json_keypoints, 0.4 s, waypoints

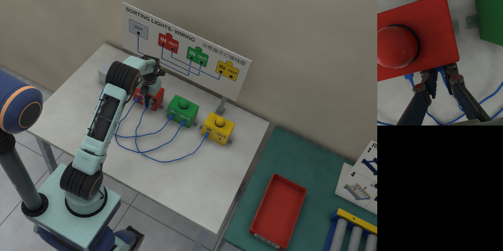R 600 74 65, 2 0 -100, 0 -100 0, 14. Base. Camera -347 -420 1468, 55 16 -82, 45 -88 13
{"arm": {"points": [597.1, 73.3, 184.9, 600.1, 90.5, 65.0, 600.0, 56.7, 64.9]}, "base": [0.0, 0.0, 0.000]}

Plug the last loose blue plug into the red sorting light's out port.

{"arm": {"points": [595.7, 72.7, 185.2, 599.6, 103.2, 65.2, 599.3, 42.3, 65.2]}, "base": [-0.3, -0.1, 0.000]}
